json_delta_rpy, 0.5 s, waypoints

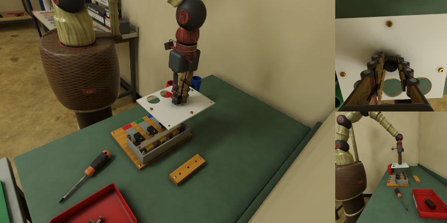R 557 298 185, 0 0 -100, 29 -96 0, 23. Base. Camera 1033 8 581, -68 36 -64, 40 91 9

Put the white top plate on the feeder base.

{"arm": {"position": {"x": 3.6, "y": -82.5, "z": -46.1}, "rotation": {"roll": -0.5, "pitch": 0.2, "yaw": -0.1}, "grip": 0.09}, "base": {"forward": 0.5, "left": -0.3, "turn_left": 0.0}}
